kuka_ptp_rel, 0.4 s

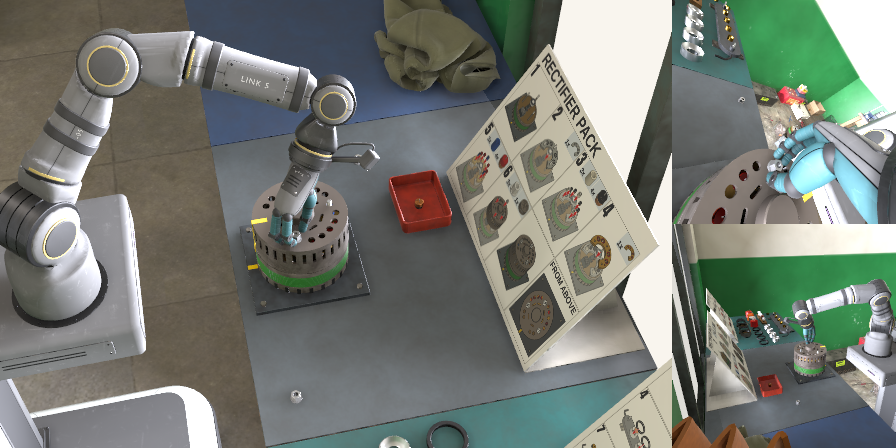R joints 137 -41 122 85 5 95 127, 433 -47 132, 0 1 -100, -79 -61 0, 18, tips 13 25 104, 20 55 105, 6 56 105. Torso joints 496. Base. Camera 315 -1001 1279, 12 64 -76, 98 -21 -2

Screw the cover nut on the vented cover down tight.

PTP_REL {A1 -1.13, A2 1.07, A3 -0.39, A4 0.80, A5 -1.44, A6 -0.86, A7 -1.60}
GRIP(21.7)
SET_thumb({thumb_x -0.1, thumb_y -1.4, thumb_z 0.6})
